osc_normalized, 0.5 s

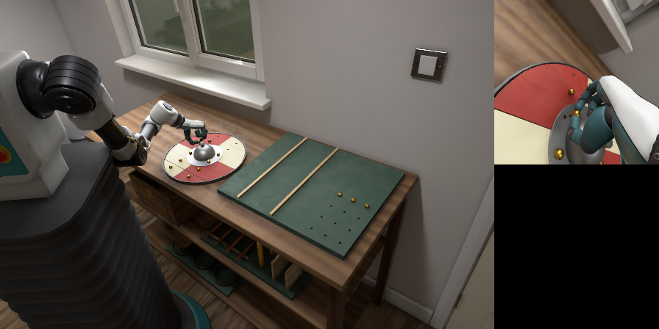R 534 -301 39, -13 -18 -98, 64 -76 5, 3, tips 18 33 106, 18 58 108, 6 45 63, -10 43 56, -22 42 51. Base. Camera -663 -584 814, 79 7 -60, 0 -99 -11

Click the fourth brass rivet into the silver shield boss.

[-0.008, 0.000, -0.096, -0.012, 0.007, 0.000, 1.00, 0.000, 0.000, 0.000, 0.000, 0.000, 0.000, 0.000, 0.000, 0.000, 0.000, 0.000, 0.000, 0.000, 0.000, 0.000, 0.000, 0.000, 0.000]
